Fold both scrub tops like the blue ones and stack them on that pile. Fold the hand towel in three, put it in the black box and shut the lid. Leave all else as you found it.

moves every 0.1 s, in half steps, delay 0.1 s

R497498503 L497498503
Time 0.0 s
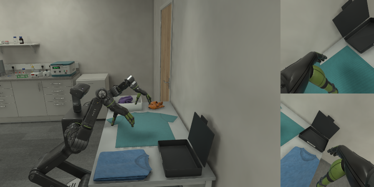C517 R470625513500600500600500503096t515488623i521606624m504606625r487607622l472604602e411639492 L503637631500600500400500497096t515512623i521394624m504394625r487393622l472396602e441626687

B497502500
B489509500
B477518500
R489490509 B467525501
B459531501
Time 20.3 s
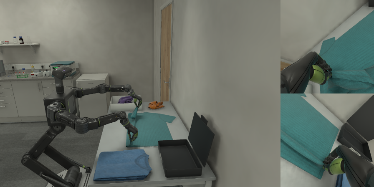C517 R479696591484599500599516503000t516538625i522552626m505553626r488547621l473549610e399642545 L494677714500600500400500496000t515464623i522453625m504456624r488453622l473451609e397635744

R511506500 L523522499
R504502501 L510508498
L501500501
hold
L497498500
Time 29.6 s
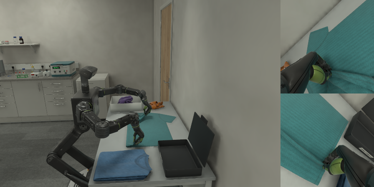C517 R486702589457590499590543502000t516538625i522551626m505552625r488547621l473549610e436643530 L512698714469595499405469498000t515463623i522452625m504456624r488453622l473451609e441642757

L501508501500500506500
hold
R499498499
R499498499
hold
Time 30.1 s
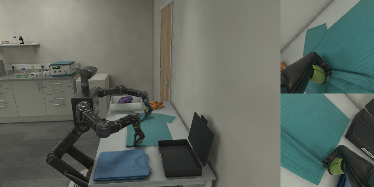C517 R487703590453588499588547502000t516538625i522552626m505552626r488547621l473549610e437643531 L513701714462593499408462498000t515463623i522452625m504455624r488453622l473451609e443643755

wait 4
R497498500500500494500t504539479i497478489m500490494r500502500l499501500 L499498501501500493500t504468484i497519490m501506496r500499500l499499500
R497498500501500487500t502520490i499492496m499501498r499509501l498508501 L499498501501500487500t502484493i499502498m500494500r499492501l498492501
R499498499501500479500t500493498i499513500m499512499r499521502l498521501 L497498503499500480500t500507500i500482502m499475503r499479502l498477501
R500496500499500472500t499479500i499522500m499523501r498531502l500527500 L500498503499500475500t500520501i500472501m499471503r500471501l499476500
R503498500501500467500t499475500i499522499m500522500r500522500l501518499 L504500501502500472500t500525503i499477500m500478501r500480499l501483499
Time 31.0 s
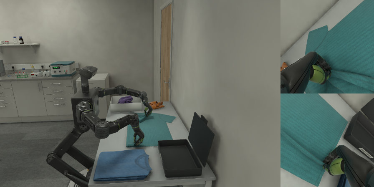C517 R487703589461592499592539502001t516540624i522554626m504556625r487555622l471557610e435643529 L514701714470596499405470497000t515461622i521447626m504448625r487445623l471443611e441643758

R507500501502500469500i500517499m500514500r501511498 L508502500502500472500t499517502i499485499m500488499r501490498l501492499
R511502500502500469500t500493500i500506499l501505499 L513502501499500472500t500506501i500496499r501497498l501493499
R516502501501500470500 L518504501499500475500
R526502502501500473500t500501500m500499500 L530504503499500477500t500499500
R537500502501500476500t500501500e501506501 L538504503501500482500r500499500
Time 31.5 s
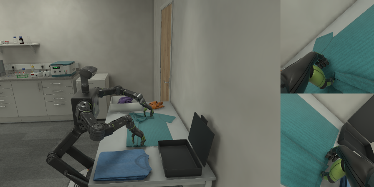C517 R491704590489599500599511502046t515516624i521577625m504577625r487577622l472578609e428645525 L518702715496600500400496497045t515484625i521424625m504424626r488424621l472422609e435646762

R545500502501500479500e510502507 L547502503501500487500
R548500502501500482500 L552498503501500490500
R550494503 L554492504
R548486502 L550484503498500496500
R545476504500500497500 L545474502
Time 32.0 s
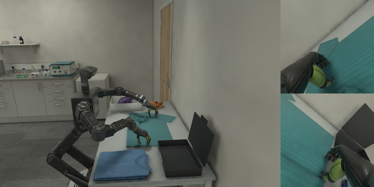C517 R504704590506600501600494502044t515517624i521577625m504576625r487577621l472579609e431646527 L532703716506600501400506497044t515483625i521424625m504424626r488423621l472421609e440648757

R543468504 L538470500
R537462505500500500500 L530468501
R533460503 L524468501
R534456505499500501500 L520468499
R534454505 L518466501
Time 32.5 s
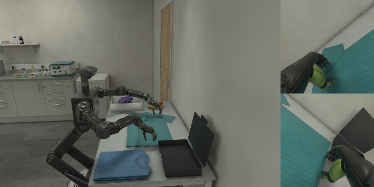C517 R515696591506600501600494502044t515517624i521577625m504576625r487577621l472579609e437644531 L542696716507600500400507498044t515483625i521424625m504424626r488423621l472421609e446645752

R530452506 L514464502
R524448509501500501500e522478518 L511464503
R519446507e517472514 L509462503
R516446507 L507462501
R513446507499500501500 L503462500
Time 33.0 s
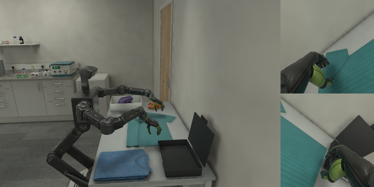C517 R523683593505600501600495502044t515517624i521577625m504576625r487577621l472579609e443639536 L546687716508600500400508498044t515483625i521424625m504424626r488423621l472421609e448641749

R510448507 L503462500
R504456504 L501470501
R501468501 L499478501
R499482501 L497486500
R499494501
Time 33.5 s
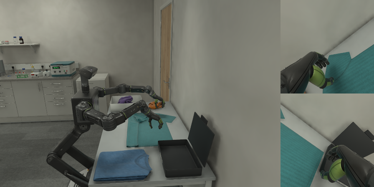C517 R526672594504600500600496502044t515517624i521577625m504576625r487577621l472579609e446634538 L547679716507600500400507497044t515483625i521424625m504424626r488423621l472421609e449638748

hold
hold
R497498500 B501500500
B508500500
B519500500
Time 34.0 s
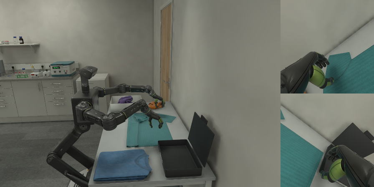C517 R526671594504600500600496502044t515517624i521577625m504576625r487577621l472579609e446634539 L547678716508600500400508497044t515483625i521424625m504424626r488423621l472421609e449637748

B532500500
R507504501500500503500 B541500500
B545500500
R503500500 B542500500
B535500500
